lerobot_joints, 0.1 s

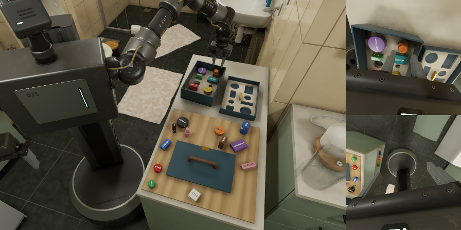R joints 131 19 -85 121 -84 43 -164, 371 -110 330, 0 0 -100, 0 -100 0, 110. L joints 52 140 -110 85 -45 32 3, -154 749 111, 0 0 -100, 64 77 0, 37. Torso joints 643. Camera 741 224 868, -62 18 -77, 28 96 0
{"right_j1.pos": 131.4, "right_j2.pos": 19.4, "right_j3.pos": -85.3, "right_j4.pos": 120.9, "right_j5.pos": -83.8, "right_j6.pos": 42.8, "right_j7.pos": -164.4, "right_grip.pos": 100, "left_j1.pos": 51.9, "left_j2.pos": 140.4, "left_j3.pos": -110.4, "left_j4.pos": 85.0, "left_j5.pos": -44.9, "left_j6.pos": 31.9, "left_j7.pos": 2.7, "left_grip.pos": 33, "t1.pos": 643.2}

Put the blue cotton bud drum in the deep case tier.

{"right_j1.pos": 131.4, "right_j2.pos": 19.3, "right_j3.pos": -85.4, "right_j4.pos": 120.8, "right_j5.pos": -83.8, "right_j6.pos": 42.8, "right_j7.pos": -164.5, "right_grip.pos": 100, "left_j1.pos": 50.9, "left_j2.pos": 139.5, "left_j3.pos": -109.1, "left_j4.pos": 85.3, "left_j5.pos": -44.9, "left_j6.pos": 32.0, "left_j7.pos": 2.7, "left_grip.pos": 33, "t1.pos": 643.1}
